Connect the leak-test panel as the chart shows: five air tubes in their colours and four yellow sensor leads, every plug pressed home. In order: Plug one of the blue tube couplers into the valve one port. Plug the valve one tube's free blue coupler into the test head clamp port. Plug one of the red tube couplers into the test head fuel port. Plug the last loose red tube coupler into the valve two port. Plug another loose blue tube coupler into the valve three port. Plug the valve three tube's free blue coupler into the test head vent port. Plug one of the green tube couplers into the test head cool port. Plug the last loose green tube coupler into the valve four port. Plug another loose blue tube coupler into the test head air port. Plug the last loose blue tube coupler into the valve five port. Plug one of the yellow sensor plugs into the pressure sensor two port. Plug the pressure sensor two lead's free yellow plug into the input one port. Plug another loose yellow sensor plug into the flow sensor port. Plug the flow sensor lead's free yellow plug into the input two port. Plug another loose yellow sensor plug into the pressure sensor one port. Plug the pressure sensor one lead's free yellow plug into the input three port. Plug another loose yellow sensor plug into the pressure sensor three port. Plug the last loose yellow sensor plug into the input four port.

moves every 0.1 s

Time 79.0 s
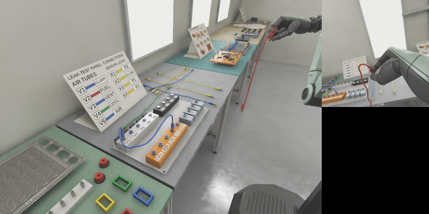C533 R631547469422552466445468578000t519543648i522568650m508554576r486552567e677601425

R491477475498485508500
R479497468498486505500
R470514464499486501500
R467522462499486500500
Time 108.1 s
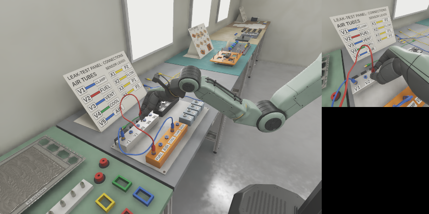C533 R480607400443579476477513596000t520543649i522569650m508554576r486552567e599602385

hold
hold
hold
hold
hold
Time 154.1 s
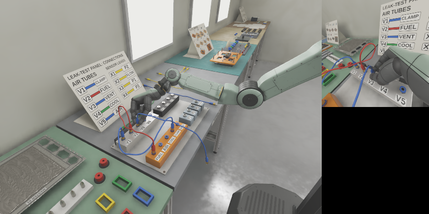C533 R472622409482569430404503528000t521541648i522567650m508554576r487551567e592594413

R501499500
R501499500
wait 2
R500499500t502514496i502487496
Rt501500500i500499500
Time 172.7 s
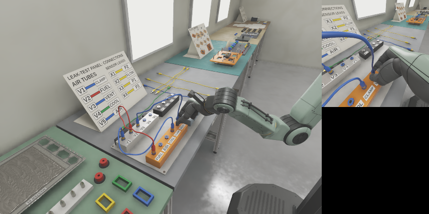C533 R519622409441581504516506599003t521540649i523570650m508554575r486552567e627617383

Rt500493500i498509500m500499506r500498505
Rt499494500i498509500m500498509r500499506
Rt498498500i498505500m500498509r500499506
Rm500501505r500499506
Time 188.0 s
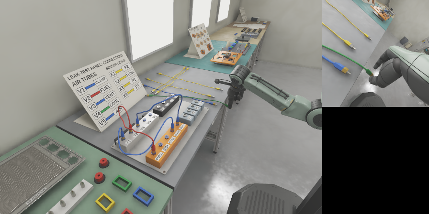C533 R600638466501600497549502587017t519531649i520581650m508552589r487548580e655603390

R504493507486490502500
R503493508487491502500
R502496504492494501500
R500498501
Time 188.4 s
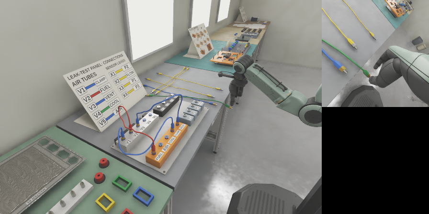C533 R601635468499598480537519591017t519531649i520581650m508552589r487548580e652603393

hold
hold
hold
hold
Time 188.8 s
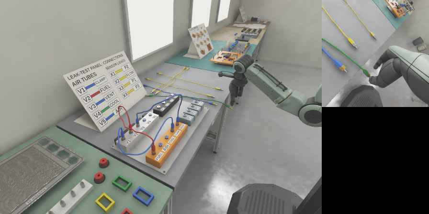C533 R601635468499598479536520591017t519531649i520581650m508552589r487548580e652603394

hold
R496502498506502499500
R492505496512504499500
R489506495514504499500
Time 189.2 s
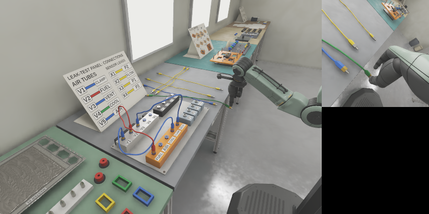C533 R600636468500599488540511591017t519531649i520581650m508552589r487548580e654603391

R490507495513504499500
R493511497509503499500
R496513499504502499500
R499508500
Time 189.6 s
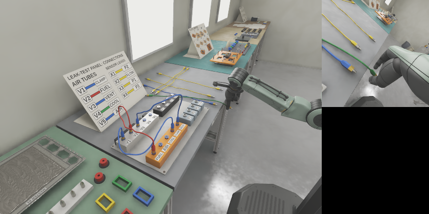C533 R596640467502600502544497590017t519531649i520581650m508552589r487548580e656603389

hold
hold
Rt500503500i500499500
Rt500506500i500496500
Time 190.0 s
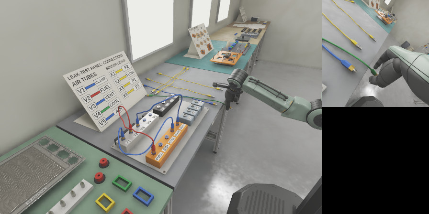C533 R596641467502600502544497590016t519532649i520581650m508552589r487548580e656603389

Rt500506500i500496500
Rt500505500i500495500
Rt500505500i501495500
Rt500505500i501495500
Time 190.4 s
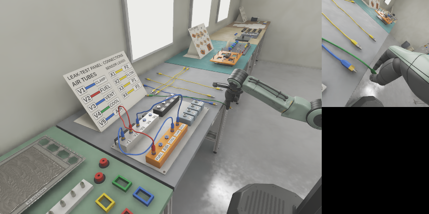C533 R596641467502600502544497590005t520539649i521575650m508552589r487548580e656603389

Rt500505500i501495500
Rt500505500i500495500
Rt500502499i500498499
Rt501506498i501495498m500500497r500501497
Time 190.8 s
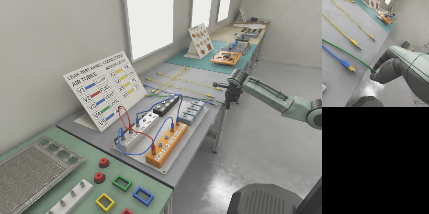C533 R596641467502600502544497590002t519541649i521572650m508552589r487548580e656603389

Rm500499496r500500496
Rt501507498i501494498
Rm500500496r500500497
Rm500500496r500500497
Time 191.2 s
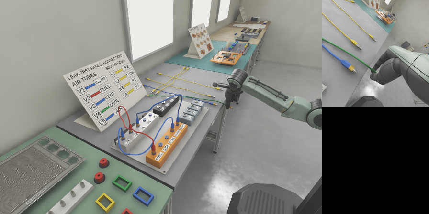C533 R596641467502600502544497590000t520542649i521572650m508552584r487549575e656603389

Rm500500496r500500497
Rm500500497r500501497
hold
Rm500501498r500501498
hold
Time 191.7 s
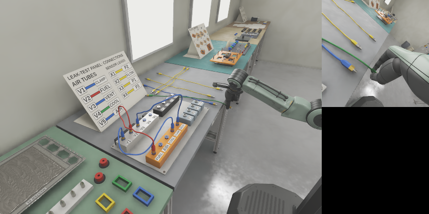C533 R596641467502600502544497590001t520543649i521572650m509553580r487550571e656603389

hold
R504506497501500500500
R508510495t500504499i500495499r500501499
R507507496t500501500i500498500r500501500
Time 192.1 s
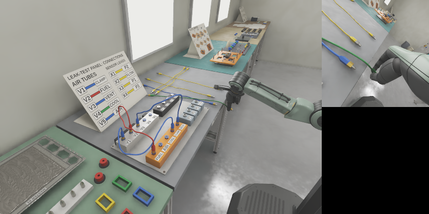C533 R598643466502600503544497590001t520542649i521572650m509553580r487550571e658603388

Rt500499500i500501500r500500501
R500501500r500499501
Rt500499500i500501500
Rt500499500i500501500
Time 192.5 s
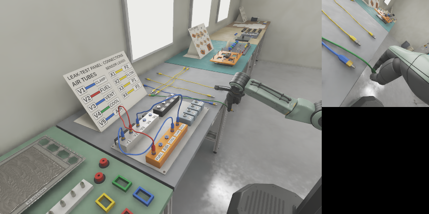C533 R599644466502600503544497590003t519541649i521574650m509553579r487550571e659603387

Rt500497500i499503500
Rt500492500i499507500m500500503r500499502
Rt500491500i499507500m500500506r500499505
Rr500499506
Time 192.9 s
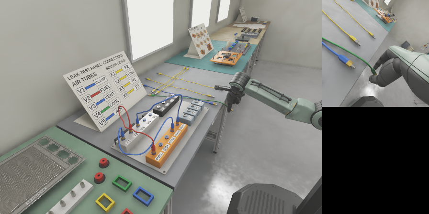C533 R599644466502600503544497590013t519534649i520580650m509553582r487549573e659603387

Rm499500506r500500505
Rm499499504r500500503
Rm500500503r500500502
Rm500500502
R500499500r500500501
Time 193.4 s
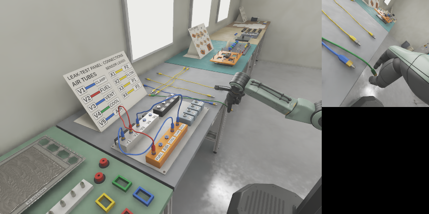C533 R599644466502600503544497590017t519531649i520582650m508552589r487548579e659603387

R500494499
R501489500498499501500
R502487503493498501500
R504487506488496501500
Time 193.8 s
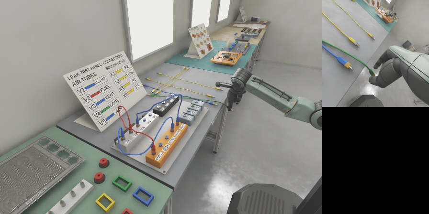C533 R599640466501600498543501590017t519531649i520582650m508552589r487548580e658603388

R505487507485495502500
R505488507486496501500
R503492504492497500500
hold
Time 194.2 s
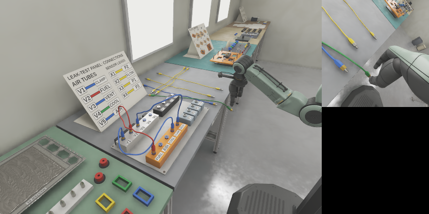C533 R601635468499598480537519591017t519531649i520582650m508552589r487548580e653603393

R500500499500500500500
hold
hold
hold
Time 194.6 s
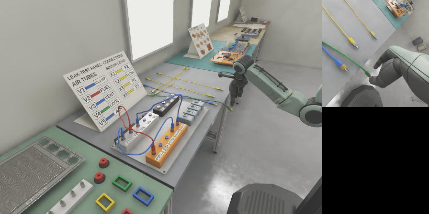C533 R601635467499598480537519591017t519531649i520582650m508552589r487548580e653603393

hold
hold
hold
R499499498504502497500
R498500495508504494500
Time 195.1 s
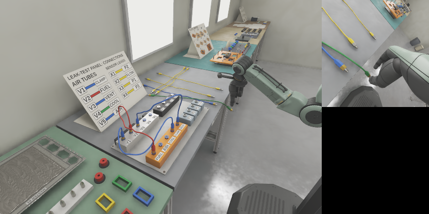C533 R601635467502599484539514591017t519531649i520582650m508552589r487548580e653603393

R497501493511505492500
R497501492512506490500
R496501492513506489500
R496502494512506489500
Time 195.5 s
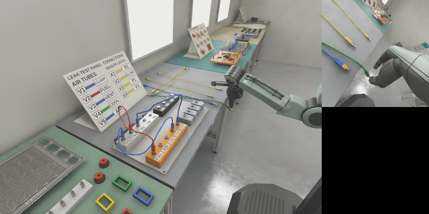C533 R600635464517599502547490587017t519531649i520582650m508552589r487548580e652603391

R496508497510505490500
R495514500508503492500
R497518503504502496500
R499518505
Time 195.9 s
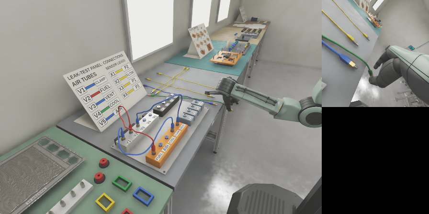C533 R599642465527596510550477584017t519531649i520582650m508552589r487548580e648603392

R500514504
R500508502
hold
hold
Rt500502500i500498500
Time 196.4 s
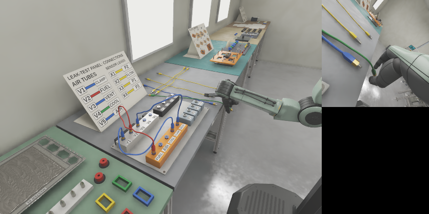C533 R599645466527596510550478584017t519531649i520582650m508552589r487548580e648603393

Rt500506500i500495500
hold
Rt500505500i500495500
Rt500505500i501495500
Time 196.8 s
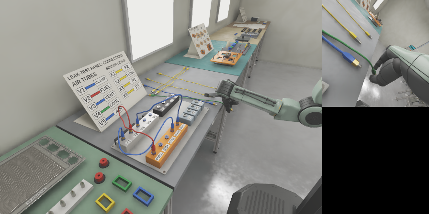C533 R599645466526596510550478584009t519537649i521577650m508552589r487548580e648603393

Rt500505500i501495500
Rt500505500i501495500
Rt500505500i500495500
Rt500505500i500495500
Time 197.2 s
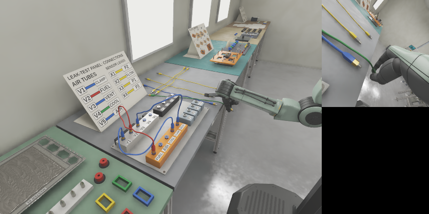C533 R599645466526596510550478584001t519542649i521572651m508552589r487548580e648603393

Rt501506498i501494498
Rt502516494i503484494m500500497r500500497
Rt503525489i504475489m500500496r500500496
Rt503526489i504474489
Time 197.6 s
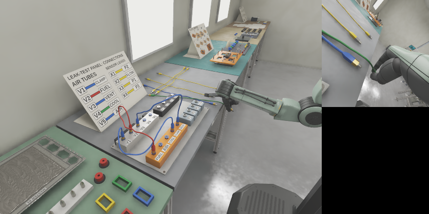C533 R599645466526596510550478584000t519544648i522570650m508552588r487548578e648603393

Rt504527489i505473488m500500496r500500497
Rt504525490m500500496r500500497
Rt507523491i495474488m500500496r500500497
Rt511523491m500500496r500501497
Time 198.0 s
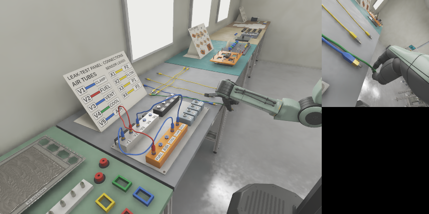C533 R599645466526596510550478584000t514546647i525569650m508552582r487548573e648603393

Rt512524491i502474488m500500496r500501497
hold
Rt512525490m500501497r500501497
hold
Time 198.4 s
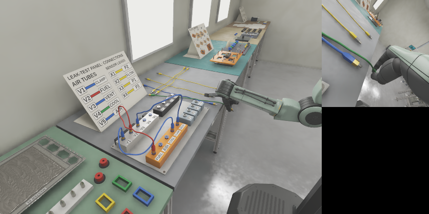C533 R599645466526596510550478584000t518544648i521569650m508553578r487550570e648603393

hold
Rt506527489i505474489m500501499r500502498
B495500500
B484500500
